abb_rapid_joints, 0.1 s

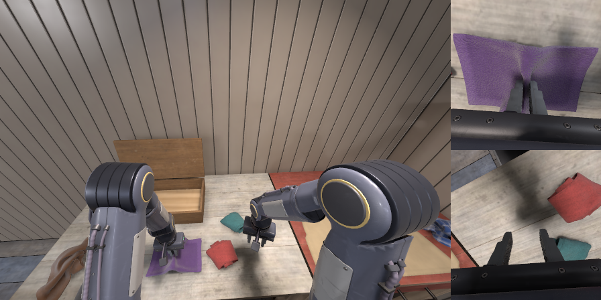R joints -42 27 -34 126 -8 35 38, 347 -152 152, 0 0 -100, 35 94 0, 42. L joints -27 46 -35 122 15 18 -12, 373 195 50, -1 0 -100, -1 100 0, 10. Torso joints 563. Base. Camera 61 -7 796, 83 -6 -56, -8 -100 0
T_ROB_R: MoveAbsJ [-42.4,27.4,-34.3,126.0,-8.4,34.9,38.0], vmax, fine, tool0;
T_ROB_R: g_MoveTo 42.1;
T_ROB_L: MoveAbsJ [-27.2,46.5,-34.7,122.3,14.9,18.2,-11.9], vmax, fine, tool0;
T_ROB_L: g_MoveTo 9.6;
Set_torso [562.9];
Set_base [0.0,0.0,0.0];

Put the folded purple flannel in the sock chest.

T_ROB_R: MoveAbsJ [-42.4,27.4,-34.2,126.0,-8.4,34.9,38.0], vmax, fine, tool0;
T_ROB_L: MoveAbsJ [-31.9,42.6,-38.7,122.5,13.2,23.2,-10.2], vmax, fine, tool0;
T_ROB_L: g_MoveTo 5.8;
Set_base [0.0,-0.1,0.0];
